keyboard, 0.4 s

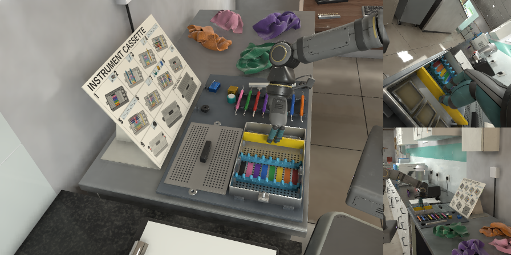R 161 589 584, -10 99 2, -25 0 -97, 0, tips 12 31 104, 18 43 105, 2 43 105. Base. Camera 642, -7 67 74, 99 11 0

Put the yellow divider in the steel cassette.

> f3 i1 j2
